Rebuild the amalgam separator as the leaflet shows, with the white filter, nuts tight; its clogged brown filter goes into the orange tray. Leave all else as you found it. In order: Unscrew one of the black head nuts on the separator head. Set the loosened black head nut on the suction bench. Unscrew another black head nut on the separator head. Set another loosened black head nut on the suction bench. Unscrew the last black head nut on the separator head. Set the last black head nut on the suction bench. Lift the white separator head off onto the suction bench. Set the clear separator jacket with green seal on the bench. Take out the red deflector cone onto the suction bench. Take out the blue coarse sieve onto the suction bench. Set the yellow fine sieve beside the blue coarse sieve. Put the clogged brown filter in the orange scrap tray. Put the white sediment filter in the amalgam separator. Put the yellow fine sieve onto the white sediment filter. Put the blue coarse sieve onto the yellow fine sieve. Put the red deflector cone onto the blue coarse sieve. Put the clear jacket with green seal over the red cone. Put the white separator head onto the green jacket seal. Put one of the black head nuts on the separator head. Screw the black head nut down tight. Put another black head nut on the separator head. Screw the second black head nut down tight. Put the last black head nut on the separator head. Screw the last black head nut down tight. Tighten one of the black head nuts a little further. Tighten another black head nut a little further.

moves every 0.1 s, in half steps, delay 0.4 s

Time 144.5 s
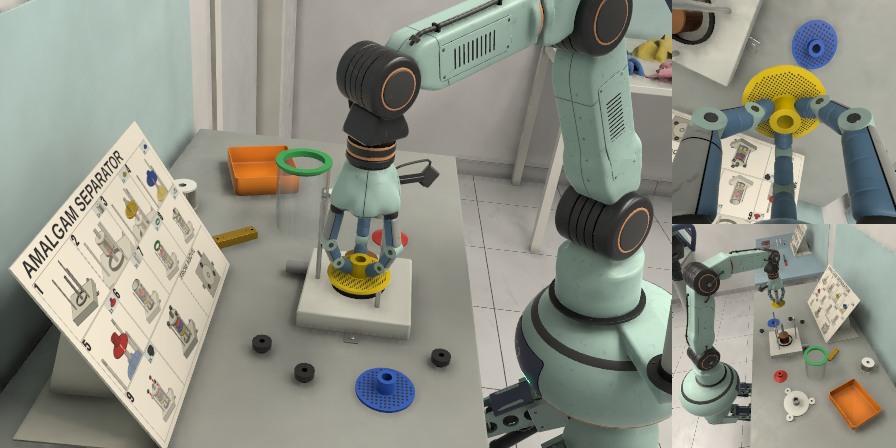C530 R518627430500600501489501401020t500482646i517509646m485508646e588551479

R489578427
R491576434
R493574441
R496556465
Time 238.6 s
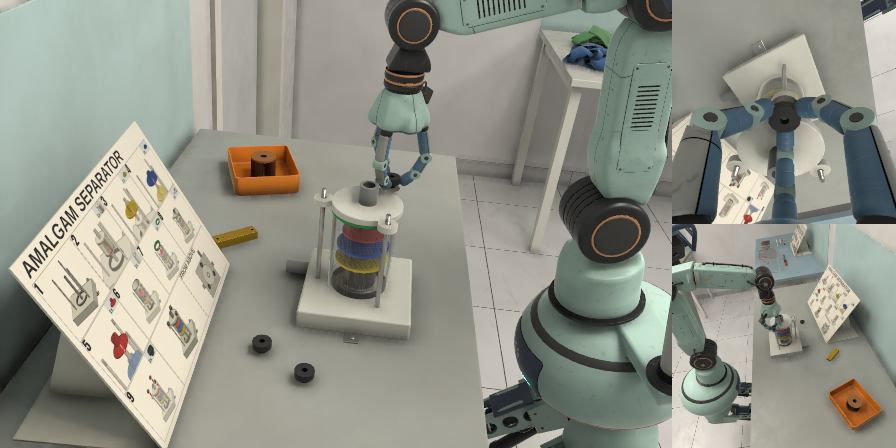C530 R533621490500600500538500407023t500481646i517510646m484511646e618542492

R500498500500610500500
R500498500500608500500
R500498500500610500500
R500500500500610500500
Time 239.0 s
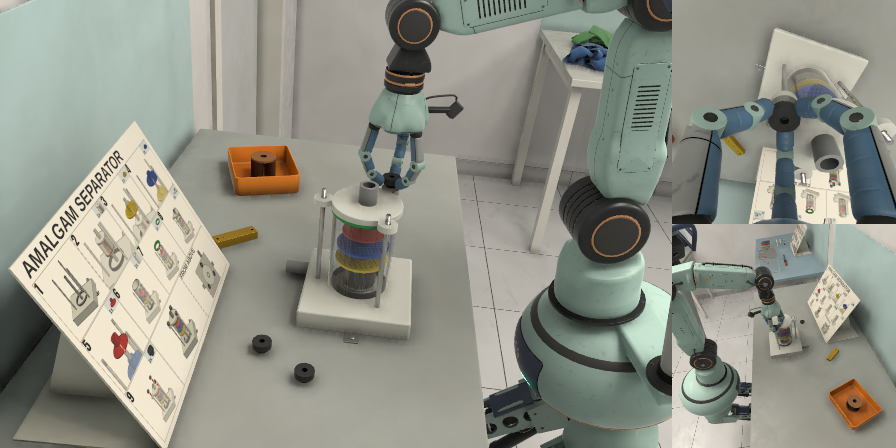C530 R533621490500600500457500410023t500481646i517510646m484511646e618542492

R500500500499610502500m517486489
R500498500499610502500
R500500500500610500500
R500500500500608500500
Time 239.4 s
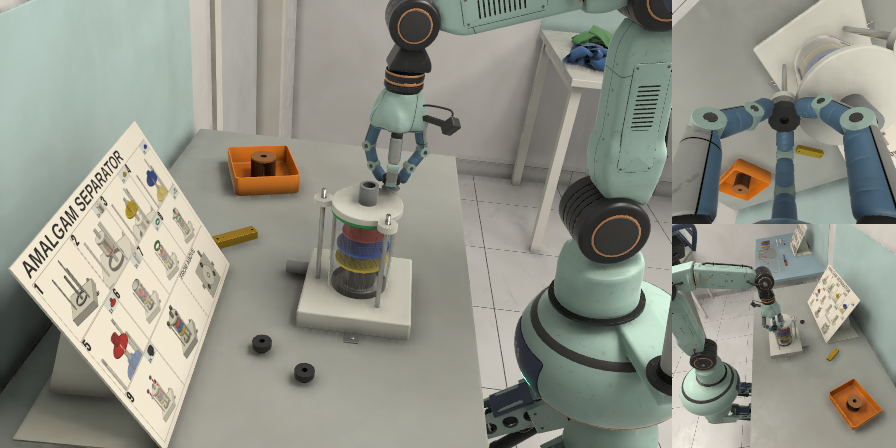C530 R533621490500600500404500471023t500481646i517510646m484511646e618542492

R500498500500608500500
R500500500500612500500
R500500500500612500500
R500500500500610500500
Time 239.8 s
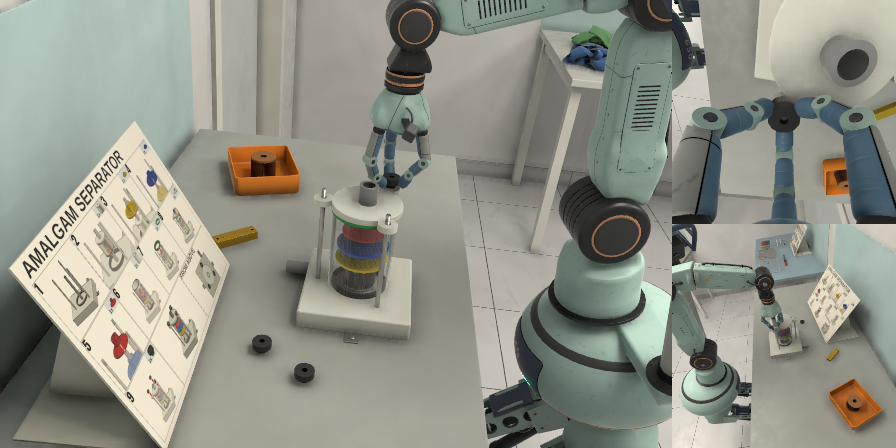C530 R533622490500600500414500552023t500481646i517510646m483510646e618542492

R500500500500608500500
R500500500500610500500
R500500500500610500500
R500500500500610500500
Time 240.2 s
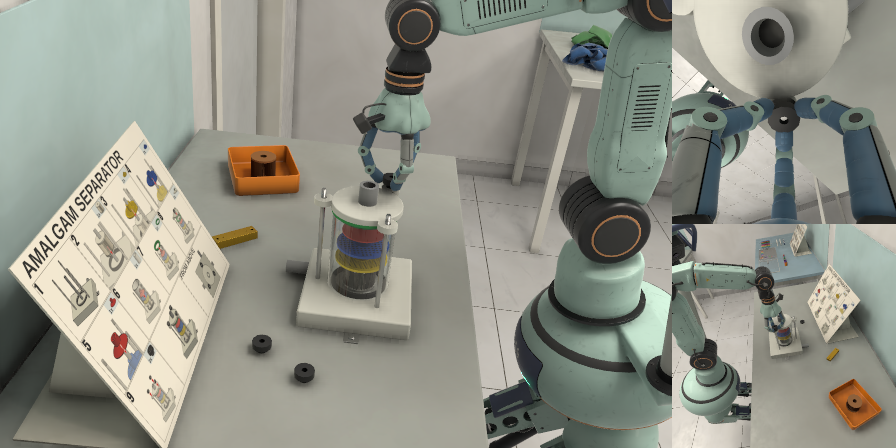C530 R533622490500600500482500598023t500481646i517510646m483510646e618542492

R500500500500610500500
R500498500500608500500i483490491m517487490
R500500500500580500500t500507497i492495496m508493496
Rt500499500i500501500m499500500
